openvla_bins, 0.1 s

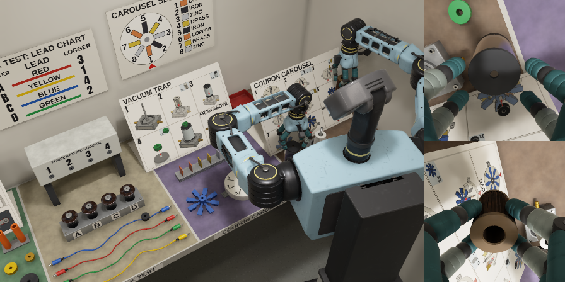R 503 -234 1728, 4 70 71, 27 68 -68, 20, tips 18 -19 130, 19 18 130, -19 19 130, -19 -20 130. L 302 3 1667, 5 70 71, -99 11 -4, 54, tips 19 35 131, 19 -34 131, -19 -34 131, -19 35 131. Base. Camera 1315, -5 -70 -71

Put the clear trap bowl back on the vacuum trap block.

128 128 128 128 128 128 13 128 128 128 128 128 128 128 128 128 128 128 128 128 131 132 128 128 128 97 128 128 128 128 128 128 128 128 128 128 129 128 128 128 128
